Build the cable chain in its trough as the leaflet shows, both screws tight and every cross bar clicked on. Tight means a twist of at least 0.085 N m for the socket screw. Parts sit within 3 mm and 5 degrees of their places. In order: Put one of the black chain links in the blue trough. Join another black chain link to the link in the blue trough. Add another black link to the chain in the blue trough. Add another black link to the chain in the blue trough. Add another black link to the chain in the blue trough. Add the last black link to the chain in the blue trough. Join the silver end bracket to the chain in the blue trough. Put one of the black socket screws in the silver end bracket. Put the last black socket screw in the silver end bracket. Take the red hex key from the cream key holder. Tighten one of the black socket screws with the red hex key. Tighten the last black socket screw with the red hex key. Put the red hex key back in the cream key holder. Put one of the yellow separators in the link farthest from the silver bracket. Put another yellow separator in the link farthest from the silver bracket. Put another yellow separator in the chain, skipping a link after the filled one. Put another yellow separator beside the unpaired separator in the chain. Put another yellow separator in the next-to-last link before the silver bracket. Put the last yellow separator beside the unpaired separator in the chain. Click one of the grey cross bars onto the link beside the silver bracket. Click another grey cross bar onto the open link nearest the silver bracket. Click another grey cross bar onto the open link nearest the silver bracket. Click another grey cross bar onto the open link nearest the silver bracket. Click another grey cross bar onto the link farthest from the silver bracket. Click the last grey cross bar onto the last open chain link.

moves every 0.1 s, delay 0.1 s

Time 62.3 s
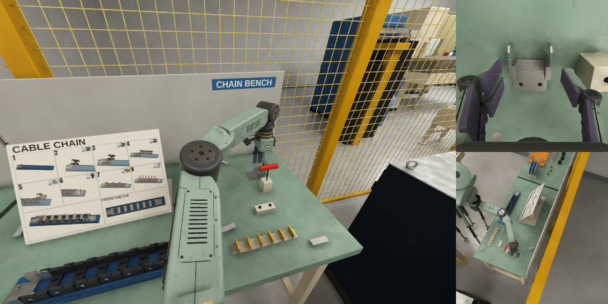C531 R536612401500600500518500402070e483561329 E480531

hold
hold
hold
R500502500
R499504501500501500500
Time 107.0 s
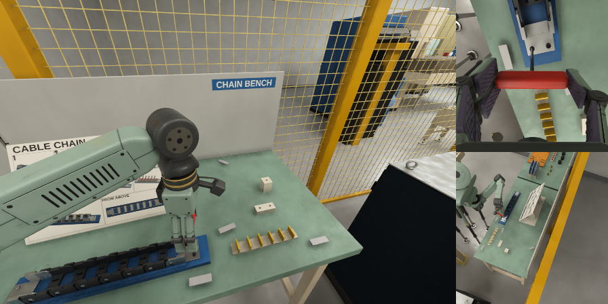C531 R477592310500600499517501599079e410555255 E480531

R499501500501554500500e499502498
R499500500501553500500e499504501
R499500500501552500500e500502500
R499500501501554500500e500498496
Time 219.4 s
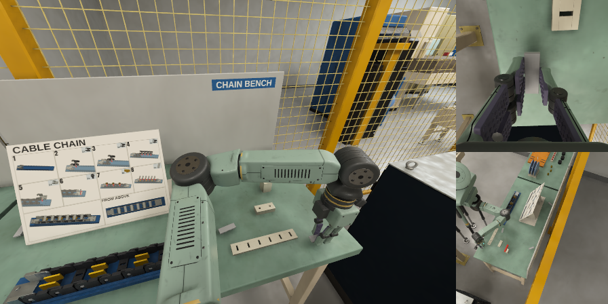C531 R566616321500600500482500598017e478570330 E480531

R443486494500522500500e443491480
R437489493499524501500e438492473
R435491493499525501500e436491465
R433491493499527501500e436494458
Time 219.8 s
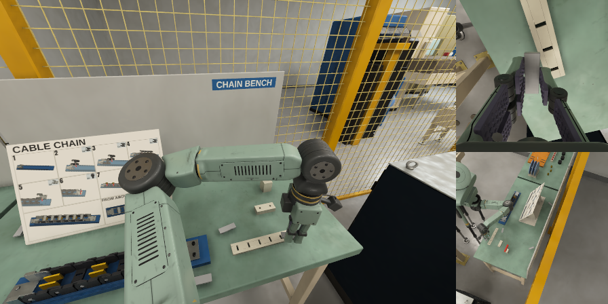C531 R538610318501600501519499598017e448564317 E480531

R433492493499527501500e438495450
R434493493499526501500e442494442
R434494492500526501500e447495435
R434495492500526501500e453501432
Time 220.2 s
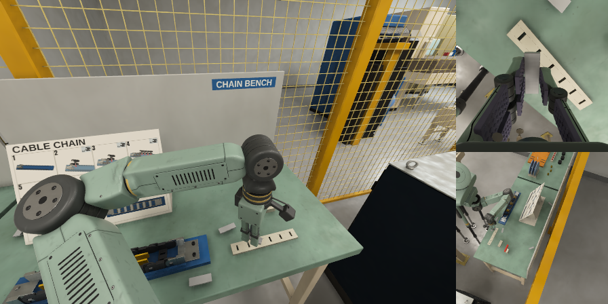C531 R509606315501600501556499583017e422562292 E480531

R434496493499526501500e461497426
R433496493499526501500e469498423
R433497492500526501500e478497421
R436499492500525501500e487499428
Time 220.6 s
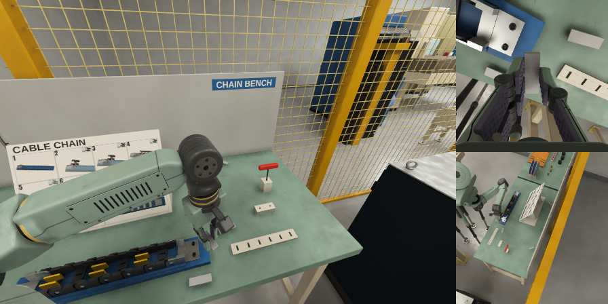C531 R484605312501600500580499560017e410562268 E480531

R440500493500524501500e494498436
R450502495500520501500e500493447
R459505496500516501500e502498463
R473508497500511501500
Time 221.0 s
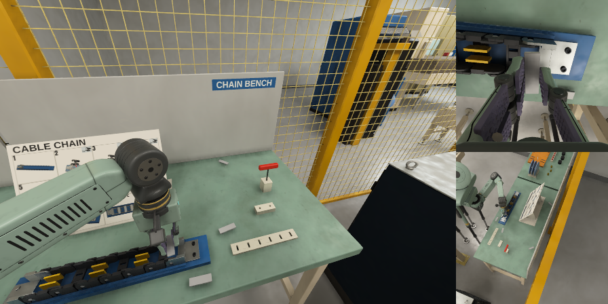C531 R460605309501600500595499531017e407562240 E480531

R487511499
R496509500
R500504500
hold
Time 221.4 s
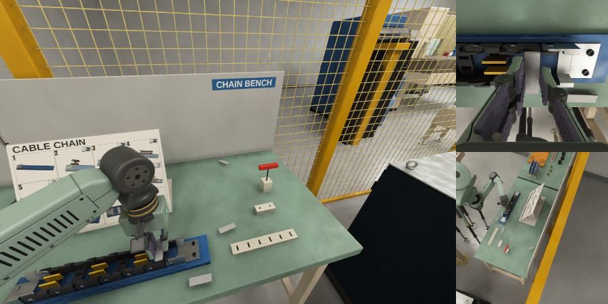C531 R455609308500600500597500525017e406565234 E480531

hold
R500501501
R499503501
R499504500
R500505500
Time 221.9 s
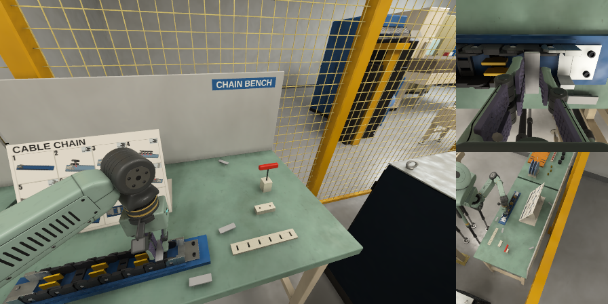C531 R455610309500600500597500525017e406565234 E480531

R500506500
R500506500
R500507500
R500508500
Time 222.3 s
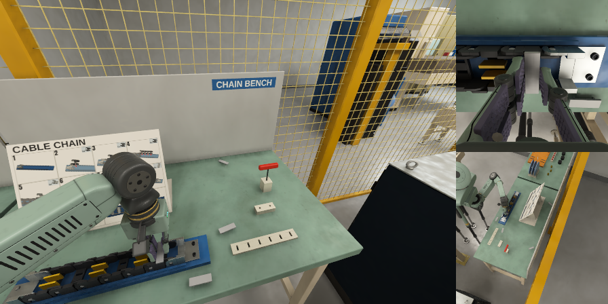C531 R455612309500600500597500525017e406566234 E480531

R500509500
R500509500
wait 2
R500506500
R500502500
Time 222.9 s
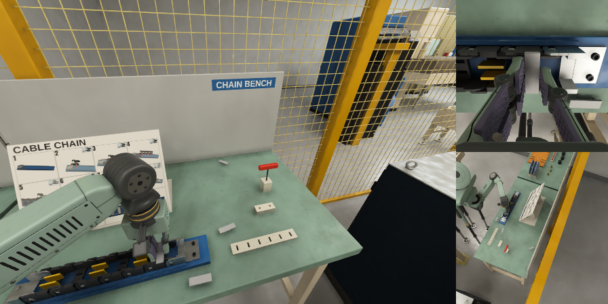C531 R455612309500600500597500525017e406567234 E480531

R500500500
R500499500
hold
R500499500
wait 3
R500500500500500500510
R500500500500500500505
hold
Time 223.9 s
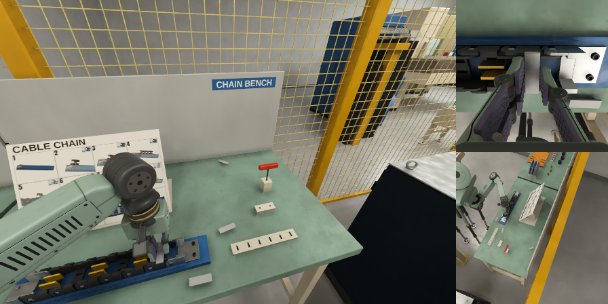C531 R455612308500600500597500525017e406567234 E480531

hold
hold
hold
hold
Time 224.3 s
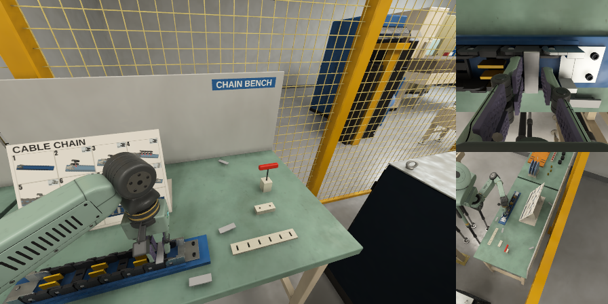C531 R455612308500600500597500525022e406567234 E480531

hold
R500493500
R501486501500498500500
R510485505500489500500
R521489511500477500503
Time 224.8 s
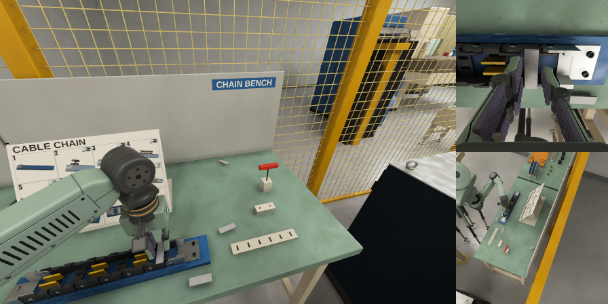C531 R456608309500600500596500528022e406565234 E480531

R530494516500466500500e511463525
R535499518500459500504e511469533
R538502519500457500500e507487544
R539505520500457499500e505501549
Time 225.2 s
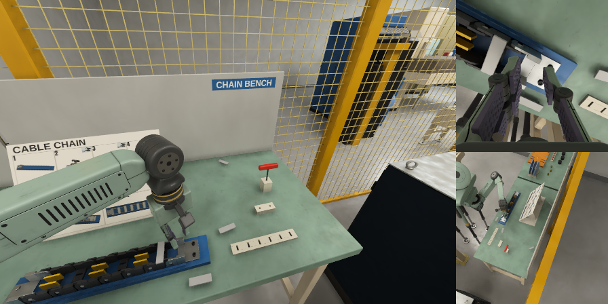C531 R469606316499600500569501573026e410552245 E480531

R538507520500456499500e507506550
R538508519501456499503e510505547
R538510519501456500500e513506548
R536511519501458500500e516503544
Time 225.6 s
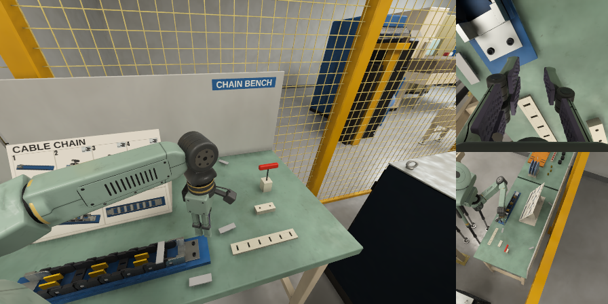C531 R488610325499600500502501600029e415553273 E480531

R530512516501465499500e515507537
R525513513500471499500e512507530
R516514508500481499500e508506519
R508512504501491500500
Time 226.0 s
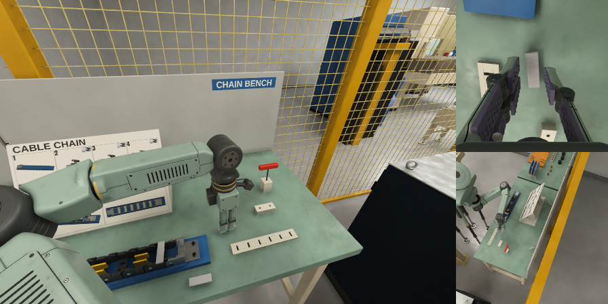C531 R498615331500600499462501593029e420555284 E480531

R502507501
R500502500
hold
hold
R500503500
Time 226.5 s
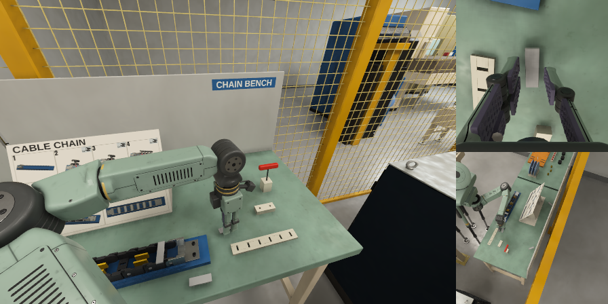C531 R499617331500600500458500591029e421555286 E480531

R500505500
R500507500
R500507500
R500505500
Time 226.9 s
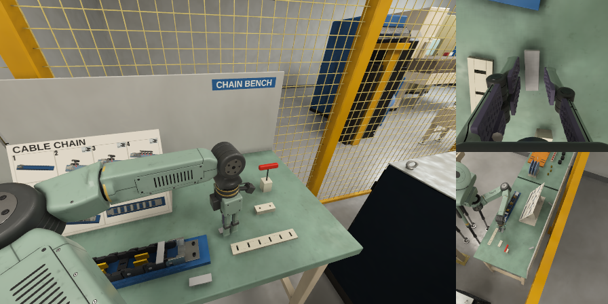C531 R499619331500600500458500591029e421556287 E480531

R500503500
hold
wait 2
R500500500500500500479
hold
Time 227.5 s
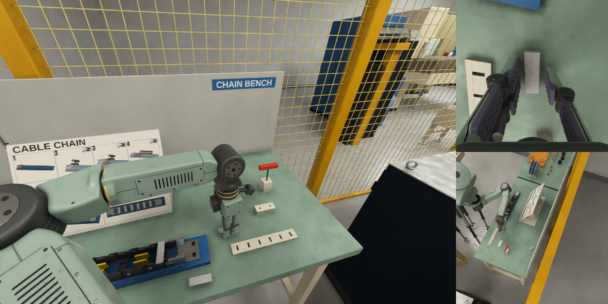C531 R499621331500600500458500591029e420557287 E480531

hold
hold
hold
hold
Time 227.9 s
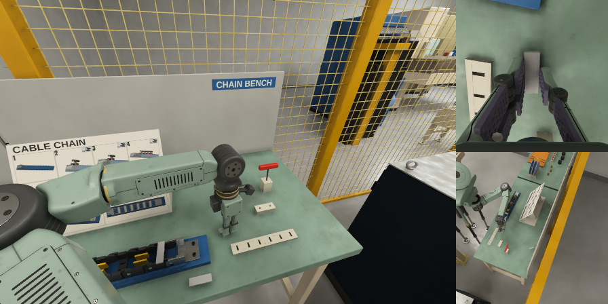C531 R499621331500600500458500591018e421557287 E480531

hold
hold
R500496500
R500488500
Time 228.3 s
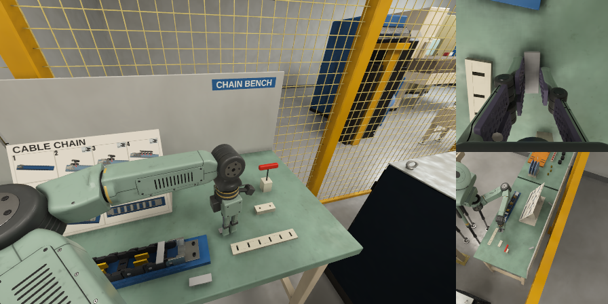C531 R499621331500600500458500591017e421557287 E480531

R494482497500505500500
R484479492500515500500
R471478487500526500500
R461477482499534500500
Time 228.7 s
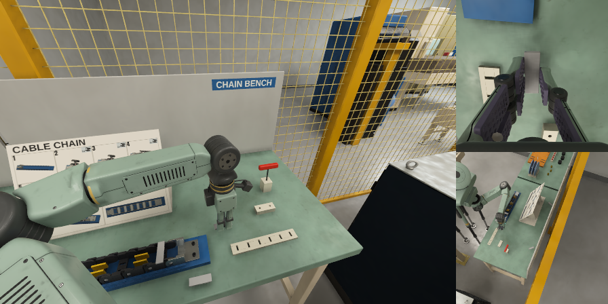C531 R494612329500600501473499596017e418556283 E480531

R456478480499539500500e479517460
R454480479499541501500e483507454
R453484479499541501500e488493445
R454490478499541501500e492491442
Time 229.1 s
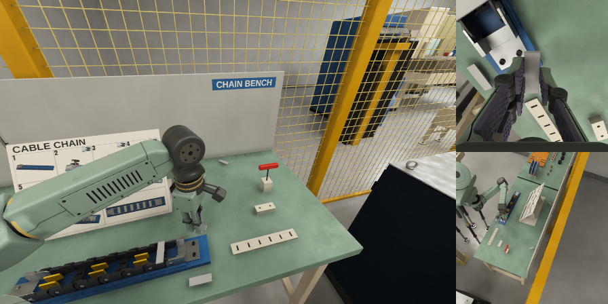C531 R475603320501600500530500595017e410562264 E480531

R454498479500541501500e495497444
R456505480500540501500e498502448
R458507481499538501500e501501453
R463506482499534500500e503502459
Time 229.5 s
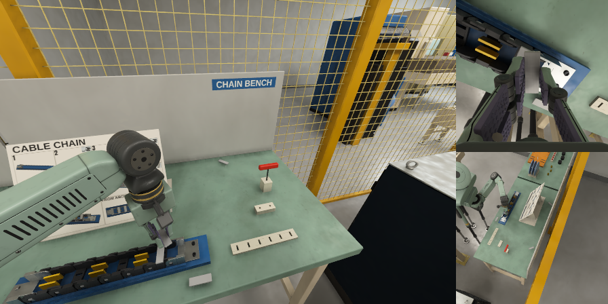C531 R453603310500600500583500555017e407561235 E480531

R471507486500528500500e504501467
R477509490500521501500e503502476
R485511493500514501500e501506486
R494511497
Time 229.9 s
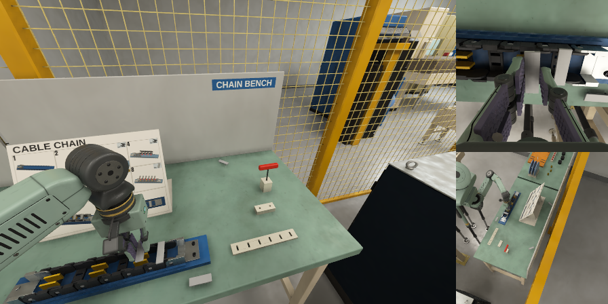C531 R444606306500600500596500527017e408562225 E480531

R499508500
hold
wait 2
R500501499
R499502499
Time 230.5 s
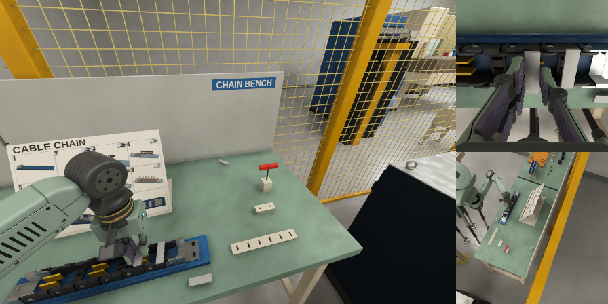C531 R443609305500600500597500525017e408564223 E480531

R499503499
R500504500
R500505500
R500506500
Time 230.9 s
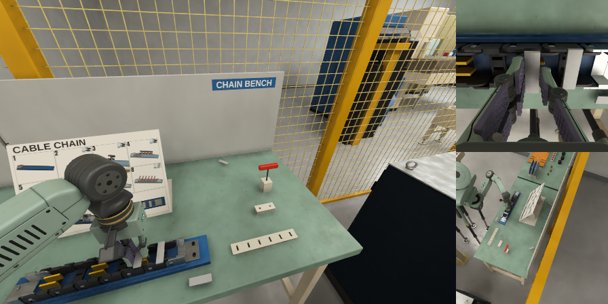C531 R443611305500600500597500525017e408565223 E480531

R500508500
R500508500
R500509500
R500509500
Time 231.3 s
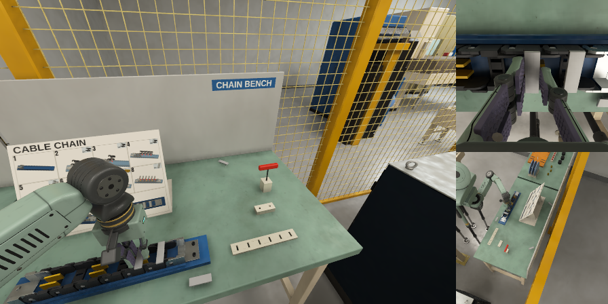C531 R443612305500600500597500525017e408566223 E480531

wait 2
R500505500
R500501500
R500499500
R500497500
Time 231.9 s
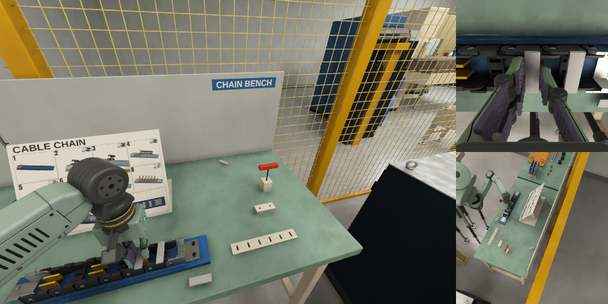C531 R443612305500600500597500525017e408566223 E480531

hold
hold
hold
R500501500
R500502500500500500510
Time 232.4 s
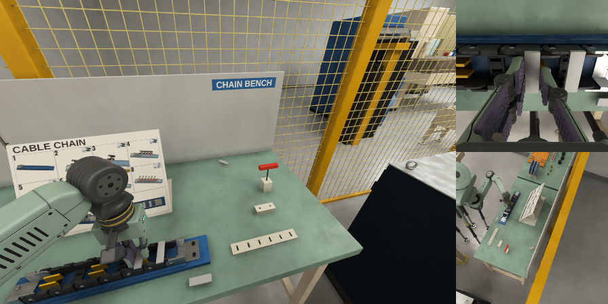C531 R443611305500600500597500525017e408566223 E480531

R500501500500500500505
hold
hold
hold
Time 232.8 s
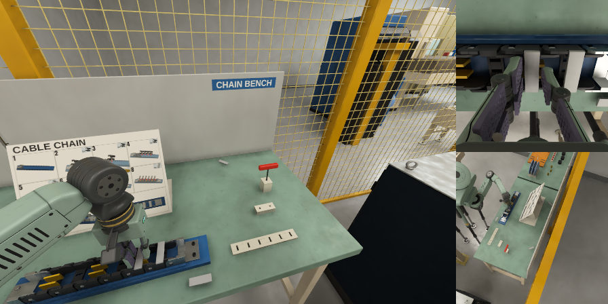C531 R443612305500600500597500525022e408566223 E480531

hold
R500491500
R500483500
R500482500
R500486500
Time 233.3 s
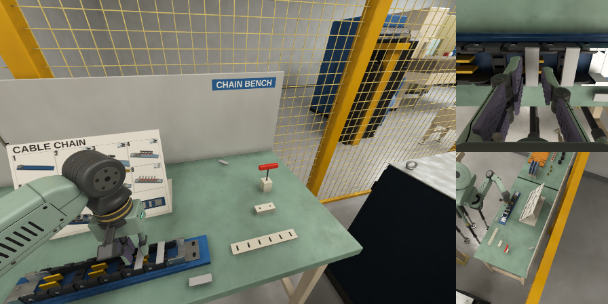C531 R443606305500600500597500525022e408563223 E480531

R500492500
hold
hold
hold
B504499500
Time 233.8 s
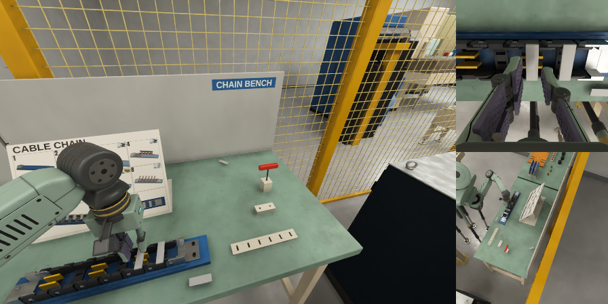C531 R443604305500600500597500525022e408562224 E480531

B516497500
B528495500
B532494500
B526495500
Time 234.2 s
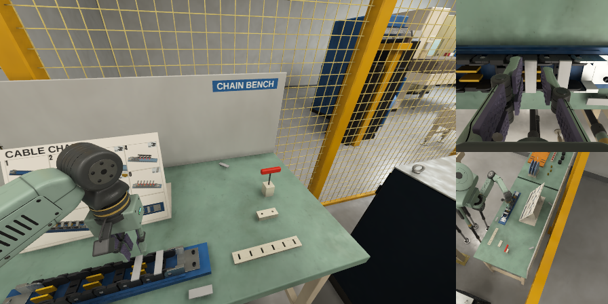C531 R443604305500600500597500525022e409563221 E480531

hold
hold
hold
hold
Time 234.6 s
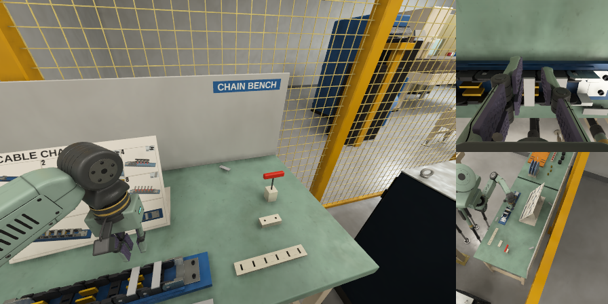C531 R443604305500600500597500525022e408563224 E480531

hold
hold
R505497509500498500500
R510495521500496500500
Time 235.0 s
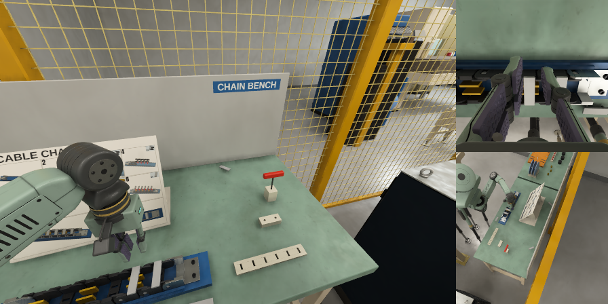C531 R443604305500600500597500525022e408563224 E480531

R518496536500493500500
R524498548500490500503
R527500554500489500500
R528501556501489500500
